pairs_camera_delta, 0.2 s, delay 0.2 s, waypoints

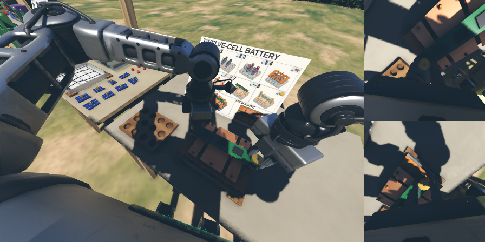R 210 102 332, 0 63 77, 33 73 -60, 27. L 46 15 406, 0 64 77, 4 77 -64, 29. Base. Head 16 50. Camera 447, 0 -64 -77

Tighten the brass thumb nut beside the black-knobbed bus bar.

R: position x=+0 y=+1 z=+1 rotation rx=+0.0 ry=+0.4 rz=+0.5 grip=-10 | L: position x=+0 y=+0 z=+0 rotation rx=+0.0 ry=-10.7 rz=-12.9 grip=+8 | base forward=+0 left=+0 turn_left=+0.0 | head pan=-0.1 tilt=-0.1
